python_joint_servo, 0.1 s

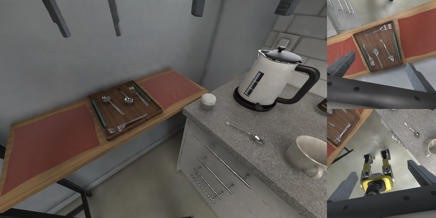R joints 134 34 -82 95 -47 115 -105, 315 -129 381, 0 0 -100, 0 -100 0, 110. L joints 117 24 -82 71 -71 115 -127, 467 132 325, 0 0 -100, 0 100 0, 110. Torso joints 429. Base. Head -5 45. Camera 120 -7 395, 71 -6 -71, -9 -100 0
right.servo_j([2.332, 0.586, -1.423, 1.664, -0.819, 2.012, -1.836])
right.gripper.move(0.110)
left.servo_j([2.048, 0.420, -1.433, 1.237, -1.239, 2.012, -2.218])
left.gripper.move(0.110)
torso.move(0.429)
base.move(0.000, 0.000, 0.000)
head.move(-0.088, 0.785)

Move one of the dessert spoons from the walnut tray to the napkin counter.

right.servo_j([2.332, 0.581, -1.423, 1.660, -0.819, 2.011, -1.835])
left.servo_j([2.048, 0.426, -1.432, 1.242, -1.237, 2.013, -2.219])
base.move(0.023, 0.002, 0.108)
